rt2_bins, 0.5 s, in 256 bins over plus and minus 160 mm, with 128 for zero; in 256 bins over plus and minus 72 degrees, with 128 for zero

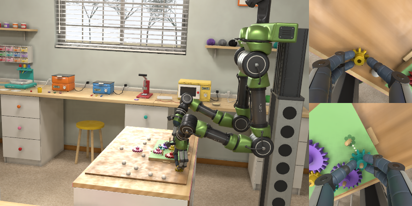R 428 -179 815, 0 0 -100, -43 -90 0, 12, tips 0 -15 145, 12 13 146, -12 15 146. L 382 195 798, 0 0 -100, 53 -85 0, 23, tips 0 21 146, 12 -20 147, -12 -20 147. Base. Camera 255 1837 1434, 16 -97 -20, -98 -17 4

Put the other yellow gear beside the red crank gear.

0 130 130 138 128 128 128 200 128 120 129 128 136 128 128 135 129 129 126 129 128 128 128 255 128 124 128 128 132 128 128 132 128 128 128 128
